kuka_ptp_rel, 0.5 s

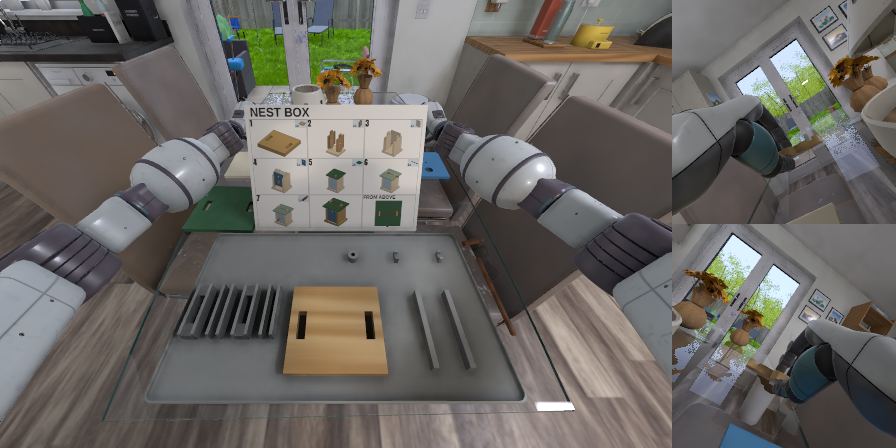R joints 101 36 -64 63 -7 -23 76, 1133 -306 81, 73 0 -69, 69 0 73, 12, tips 22 36 154, 31 68 154, 6 70 153. L joints 97 33 -55 62 -4 -22 65, 1139 293 79, 73 -1 -69, -69 0 -73, 13, tips 23 -38 155, 30 -70 154, 6 -72 153. Torso joints 279. Base. Head 0 46. Camera 257 0 469, 70 0 -72, 0 -100 0

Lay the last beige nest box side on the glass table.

R: PTP_REL {A1 -0.74, A2 -0.14, A3 -0.27, A4 -0.40, A5 0.36, A6 0.21, A7 -0.20}
R: GRIP(1.5)
R: SET_thumb({thumb_x -0.8, thumb_y 0.8, thumb_z -1.2})
L: PTP_REL {A1 -0.51, A2 0.10, A3 -0.93, A4 -0.35, A5 -0.12, A6 0.29, A7 0.88}
L: GRIP(1.3)
L: SET_thumb({thumb_x -0.6, thumb_y -1.8, thumb_z -1.0})
L: SET_index({index_x -0.4, index_y -1.5, index_z 0.5})
L: SET_middle({middle_x 0.0, middle_y -1.1, middle_z 0.9})
